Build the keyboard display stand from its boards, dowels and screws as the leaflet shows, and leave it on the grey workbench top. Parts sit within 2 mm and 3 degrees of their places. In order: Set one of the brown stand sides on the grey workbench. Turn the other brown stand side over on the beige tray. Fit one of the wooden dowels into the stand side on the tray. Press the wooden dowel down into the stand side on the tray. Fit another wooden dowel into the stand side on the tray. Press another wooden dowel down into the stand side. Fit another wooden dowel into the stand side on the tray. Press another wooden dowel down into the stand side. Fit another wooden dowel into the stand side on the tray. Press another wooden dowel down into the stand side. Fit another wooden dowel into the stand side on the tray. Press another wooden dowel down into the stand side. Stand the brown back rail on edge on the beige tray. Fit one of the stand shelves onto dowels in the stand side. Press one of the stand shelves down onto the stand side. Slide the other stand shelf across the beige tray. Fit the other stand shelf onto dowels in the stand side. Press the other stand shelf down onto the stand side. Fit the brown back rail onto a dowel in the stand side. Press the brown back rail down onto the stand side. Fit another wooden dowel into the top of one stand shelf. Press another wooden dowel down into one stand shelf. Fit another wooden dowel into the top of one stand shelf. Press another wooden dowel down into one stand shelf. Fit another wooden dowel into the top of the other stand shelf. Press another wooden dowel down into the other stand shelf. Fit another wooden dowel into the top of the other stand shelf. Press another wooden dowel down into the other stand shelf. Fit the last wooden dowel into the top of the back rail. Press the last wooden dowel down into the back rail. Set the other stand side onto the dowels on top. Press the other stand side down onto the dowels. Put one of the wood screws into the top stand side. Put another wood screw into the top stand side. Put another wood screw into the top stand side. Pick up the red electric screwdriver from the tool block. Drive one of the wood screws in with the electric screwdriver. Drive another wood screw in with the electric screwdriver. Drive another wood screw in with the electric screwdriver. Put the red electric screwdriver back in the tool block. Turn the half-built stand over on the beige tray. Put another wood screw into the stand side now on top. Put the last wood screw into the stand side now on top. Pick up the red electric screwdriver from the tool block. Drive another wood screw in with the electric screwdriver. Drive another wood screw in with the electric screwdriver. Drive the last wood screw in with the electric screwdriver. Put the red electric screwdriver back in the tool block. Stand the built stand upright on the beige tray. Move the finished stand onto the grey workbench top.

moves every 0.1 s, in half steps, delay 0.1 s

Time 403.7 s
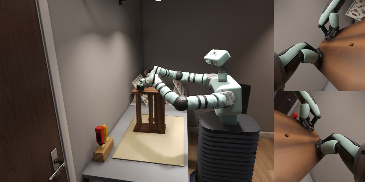C518 R504624635469594488411467469000t529560581i517536553m504534554e589614694 L500624612476594523572534440000t529440580i517464553m505467553e563618531

Rt499487510 Lt499513510
Rt499486511 Lt499514511
R490524499t499485511 L490526505t499515511
R494508498t499485511 L494510505t499516512
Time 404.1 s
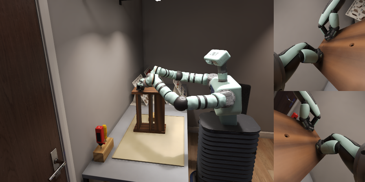C518 R504624634469594488411467469000t529559581i517536553m504534554e589614694 L500624612476594523572534440000t529440581i517464553m505467553e563618531

R496490499t499484511 L499492504t499516512
R502472499t499485511 L504474501t499515511
R526464497t499487509 L522466496t499514509
R555466489t500498502 L550468492t500504503
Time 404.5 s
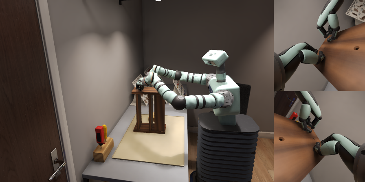C518 R503621634470595489411469468000t528546591i517535554m504534554e590610695 L499621613477595521573532439000t528454592i517465553m505467553e563614530

R575480484t501507496 L573478486t501494496
R584492483t501511493 L582490484t501489493
R580500484 L582498484
R571504485t500506496 L580502484t500494495
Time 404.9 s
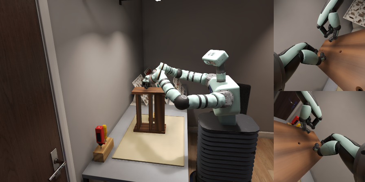C518 R517617631469594490411467468000t529549590i517535554m504534554e593608700 L513617610475594521572533439000t529452590i517465553m505467553e566612523

R555512489 L579502485
R531520492 L584500485
R511522497t500501499 L579500485
R502522501 L568504486t500499500
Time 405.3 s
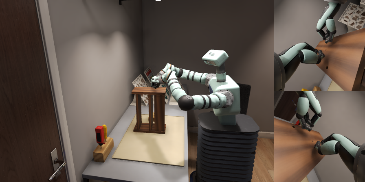C518 R528621629469595490411467468000t529554586i517535553m504534554e595609705 L532618606475594521572533439000t529446586i517465553m505467553e571608512

R499520502 L548510491
R500518500 L525518499
R498520501 L508524500
R496524501 L498524499
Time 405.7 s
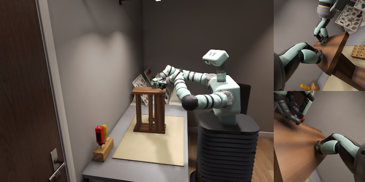C518 R529624629469594489411467468000t529557583i517535553m504534554e595611705 L541621605475594521572533439000t529446586i517465553m505467553e573609509

R492526500t500497503 L494520500
R490530499 L492520500
R488532499t499495504 L490522499
R486536498 L489524503
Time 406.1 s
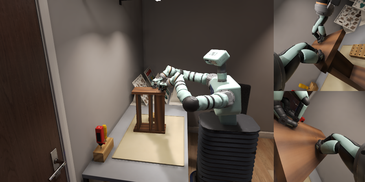C518 R529624629469594488411467468000t529559581i517536553m504534554e595612705 L542624604475594522572533439000t529443583i517465553m505467553e573611509

R486536498 L486526504
R484536497t499493507 L484530504498500499500t500504503
Rt499492508 L482532503
Rt499491508 L482536505t500506506
